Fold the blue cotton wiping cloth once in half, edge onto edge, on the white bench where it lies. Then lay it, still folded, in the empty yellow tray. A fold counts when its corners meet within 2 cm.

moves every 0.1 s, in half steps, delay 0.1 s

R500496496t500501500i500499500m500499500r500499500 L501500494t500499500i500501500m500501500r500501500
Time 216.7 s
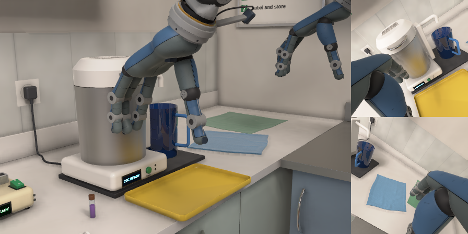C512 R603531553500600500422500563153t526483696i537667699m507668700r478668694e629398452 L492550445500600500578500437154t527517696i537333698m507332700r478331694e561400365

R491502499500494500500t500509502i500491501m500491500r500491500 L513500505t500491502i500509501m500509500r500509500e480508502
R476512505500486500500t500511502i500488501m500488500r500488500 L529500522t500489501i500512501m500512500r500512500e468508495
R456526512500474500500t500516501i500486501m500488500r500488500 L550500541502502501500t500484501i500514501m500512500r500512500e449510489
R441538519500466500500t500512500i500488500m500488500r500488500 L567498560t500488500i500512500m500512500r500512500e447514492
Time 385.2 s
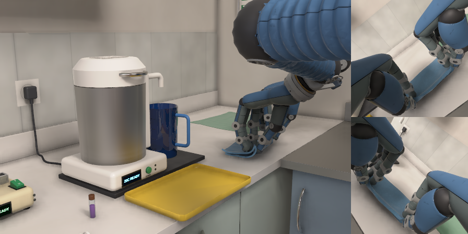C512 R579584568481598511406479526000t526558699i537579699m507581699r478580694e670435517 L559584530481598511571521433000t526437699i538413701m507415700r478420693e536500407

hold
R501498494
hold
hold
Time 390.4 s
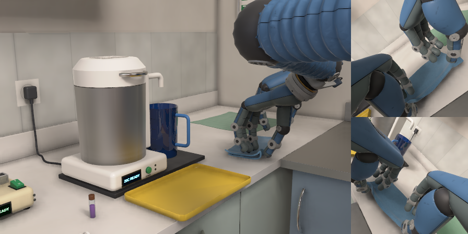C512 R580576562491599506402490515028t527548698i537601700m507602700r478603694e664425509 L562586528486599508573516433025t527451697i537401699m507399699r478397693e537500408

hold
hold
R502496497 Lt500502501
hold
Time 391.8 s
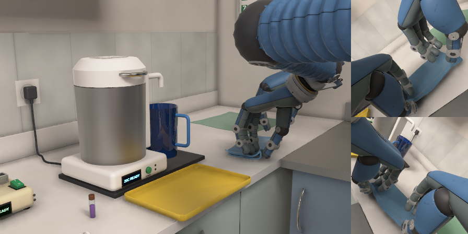C512 R580576561491599505402490514028t527548698i537601699m507602699r478603694e664425509 L562586528486599507573515433016t526446698i537403699m507405700r478404694e537500408

Lt500496500i500504500m500505500r500505500
Lt500496500i500504500m500505500r500505500
Lt500496500i500504500m500505500r500505500
Lt500495500i500504500m500505500r500505500
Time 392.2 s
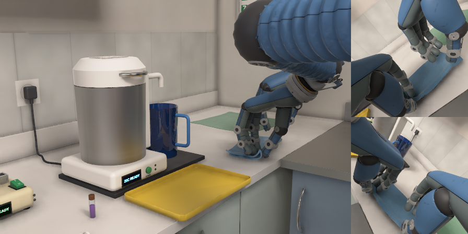C512 R580576561491599505402490514028t527548698i537601699m507602699r478603694e664425509 L562586528486599507573515433006t527441698i537408700m507411700r478411694e537500408

Lt500495500i500504500m500505500r500505500
Lt500495500i500505500m500506500r500505500
Lt500494500i500505500m500506500r500505500
Lt500498499i500506499m500505499
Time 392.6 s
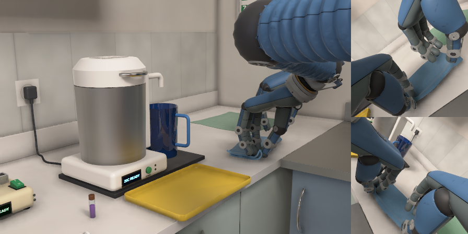C512 R580576561491599505402490514028t527548698i537601699m507602699r478603694e664425509 L562586528486599507573515433000t527439699i537411700m507416701r478417694e537500408

Li500507500
Lt500494498i500503499
Lt500484496i499507497m501505498
Lt501475493i499510495m501507497
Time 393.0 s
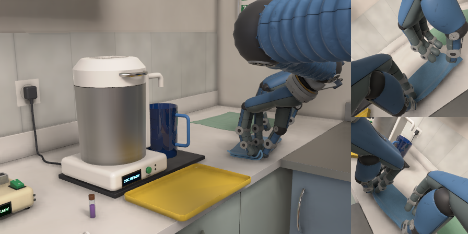C512 R580576561491599505402490514028t527548698i537601699m507602699r478603694e664425509 L562586528486599507573516433000t527440699i537414701m506418701r478419694e537500408

Lt502470490i499515494m501509496
Lm501510495
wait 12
L499498497
hold
hold
L500498496
hold
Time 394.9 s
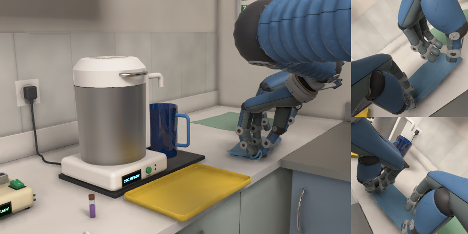C512 R580576561491599505402490514028t527548698i537601699m507602699r478603694e664425509 L562586528486599507573515433000t527437699i537413701m506417701r478419694e537500408

hold
L498484499502500501500e510508506
L496472500502500504500
L494460503503500506500
L494454503505500507500
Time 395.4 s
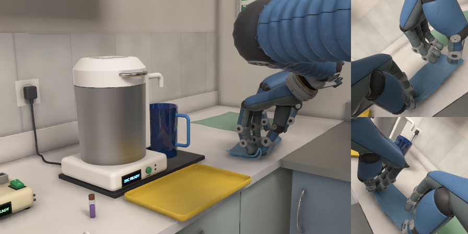C512 R580576561491599505402490514028t527548698i537601699m507602699r478603694e664425509 L561583529484598508572517433000t527437699i537413701m507417701r478419694e537499408

L494454503505500507500
L494458503503500506500
L497470501
L498482499501500503500
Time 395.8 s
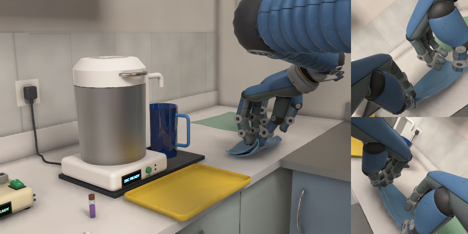C512 R580576561491599505402490514028t527548698i537601699m507602699r478603694e664425509 L560577530481598510572521434000t527436699i537412701m506417701r478419694e537496408

hold
hold
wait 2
R500496493503500502500e481512505 L500484500500502500500e509508505
R499496490504500505500e508516514 L495470504e507502504
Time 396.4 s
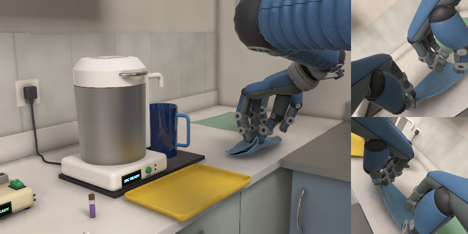C512 R580576561491599505402490514028t527548698i537601699m507602699r478603694e664425509 L559576530480597511572522434000t527436699i537412701m506417701r478419694e537495408

R498496487503500506500e529522522 L493458508500504500500
R498496487505500507500e542528527 L490452508
R499496486504500509500e540530526 L493454508500504500500
R498496487e534528522 L494456506500504500500
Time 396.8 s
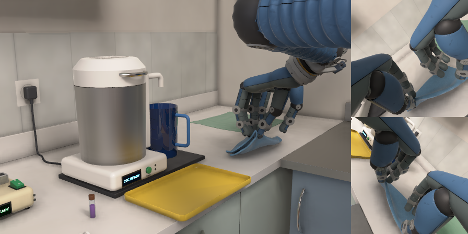C512 R580576560488599507402488514028t527548698i537601699m507602699r478603694e669426511 L559571531480597511570522432000t527436699i537412701m506417701r478419694e537493408

R497496489501500505500e518524517 L494468503
R498496492e500516512
Re486510508
R500496496
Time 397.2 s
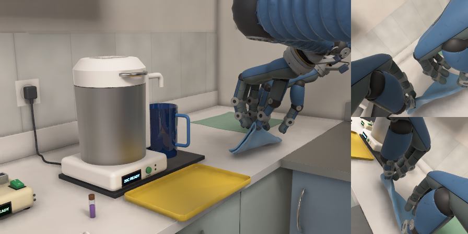C512 R579576559485599508402484514028t527548698i537601699m507602699r478603694e676429513 L558566533480597511569522431000t527436699i537412701m507417701r478419694e536490407

L502496497
hold
hold
hold
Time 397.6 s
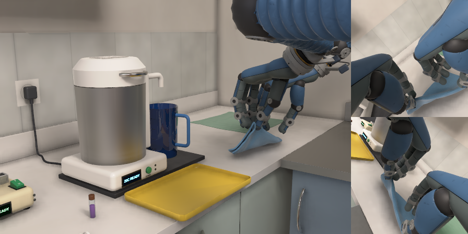C512 R579576559485599508402484514028t527548698i537601699m507602699r478603694e677429513 L558566533480597511569522431000t527436699i537412701m507417701r478419694e536490407

hold
R505510496502502501500
R510524494501502503500
R513538494501504503500e528558535 L500496496
R512542495502504504500e527562537
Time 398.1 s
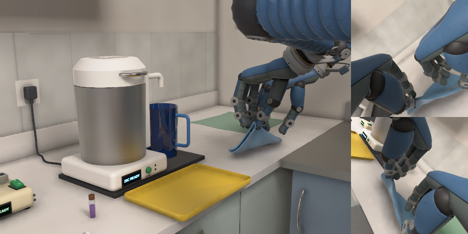C512 R580577559485599508402484514028t527548698i537601699m507602699r478603694e679431515 L558566533480597511569522431000t527436699i537412701m507417701r478419694e536490408

R506542497501504503500e518558533
R503536495501504503500e504550528
R500524496
hold
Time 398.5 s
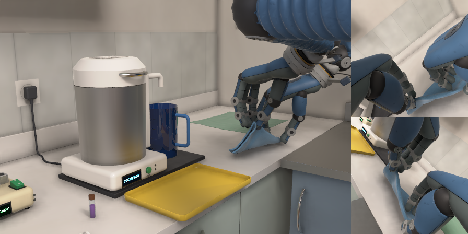C512 R580584559484598509403482516028t527547698i537601699m507602699r478603694e684439519 L558566533480597511569522431000t527436699i537412701m506417701r478419694e536490407

R502498492500500500500
hold
L503494495
hold
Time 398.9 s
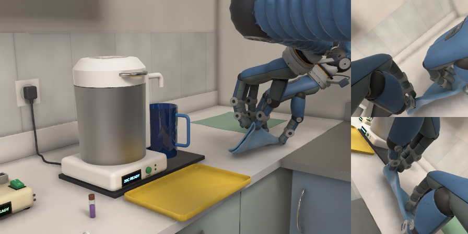C512 R580585559484598509403482516028t527547698i537601699m507602699r478603694e685439520 L558566533480597511569522431000t527436699i537412701m507417701r478419694e536490407

hold
L500494496
hold
hold
L502496497
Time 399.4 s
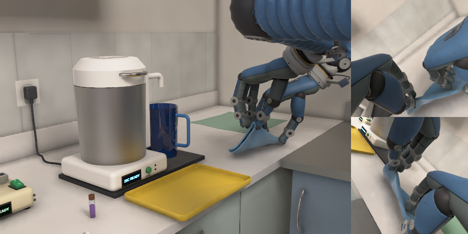C512 R580585559484598509403482516028t527547698i537601699m507602699r478603694e685439520 L557566533480597511569522431000t527436699i537412701m507417701r478419694e536490407

hold
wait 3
R504498493498504496500
R504498493495506493500
R501496494494510490500
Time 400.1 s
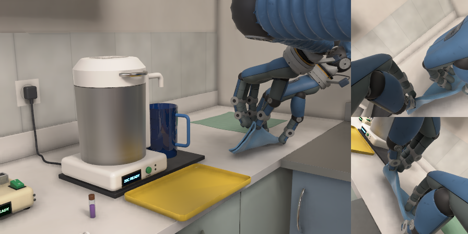C512 R580585559484598509403483517028t527547698i537601699m507602699r478603694e684439520 L558565533480597511569522431000t527436699i537412701m507417701r478419694e536490408

R498496496494510490500
R496498495494512490500 L498498496
R496498495494510490500 L498498496
R499504495494510490500
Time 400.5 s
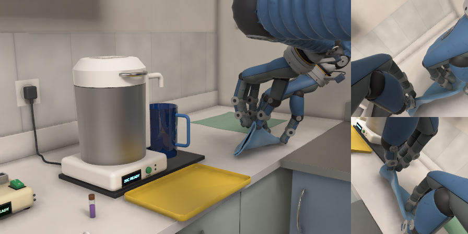C512 R581585559491599505403490524028t527547698i537601699m507602699r478603694e677435517 L558566533480597511569522431000t527436699i537412701m506417701r478419694e536490407

R503508495495508493500
R506508494497506494500
L502496497
hold
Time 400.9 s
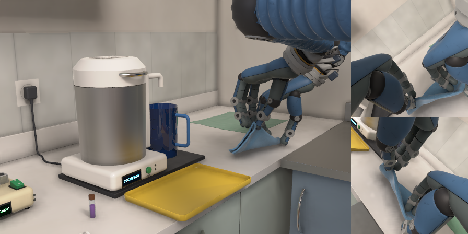C512 R581586559495600502404495528028t527547698i537601699m507602699r478603694e672434516 L558566533480597511569522431000t527436699i537412701m506417701r478419694e536490408

hold
Ri500501500
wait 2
Ri500500501
R503502488499500502500t500505500i500496500m500495500r500495500e460502497
R504508481500500507500e406488478
